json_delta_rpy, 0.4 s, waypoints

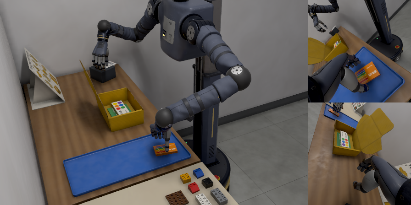R 405 -239 954, 0 0 -100, 58 81 0, 40, tips 15 19 124, 21 74 126, 4 74 126, -12 75 121, -27 77 109. L 351 415 852, 0 0 -100, 23 97 0, 74, tips 15 -2 124, 21 -91 125, 4 -91 125, -13 -92 122, -27 -90 109. Base. Camera 808 1440 1733, -32 -79 -52, -91 41 -5

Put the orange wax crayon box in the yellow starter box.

{"right": {"position": {"x": 0.4, "y": 0.3, "z": -0.1}, "thumb": {"thumb_x": -0.1, "thumb_y": -0.1, "thumb_z": 0.0}, "middle": {"middle_x": 0.2, "middle_y": 0.7, "middle_z": 0.2}, "ring": {"ring_x": 0.0, "ring_y": -0.1, "ring_z": 0.0}, "little": {"little_x": -0.1, "little_y": 0.1, "little_z": 0.0}}, "left": {"position": {"x": -5.4, "y": 0.5, "z": -33.5}, "rotation": {"roll": 0.2, "pitch": 0.2, "yaw": -1.3}, "thumb": {"thumb_x": 0.1, "thumb_y": -0.1, "thumb_z": 0.0}, "index": {"index_x": 0.0, "index_y": -0.3, "index_z": 0.0}, "middle": {"middle_x": 0.0, "middle_y": -0.2, "middle_z": 0.0}, "ring": {"ring_x": 0.0, "ring_y": -0.2, "ring_z": 0.0}, "little": {"little_x": -0.7, "little_y": -3.2, "little_z": -1.3}}, "base": {"forward": 0.1, "left": 0.1, "turn_left": 0.0}}
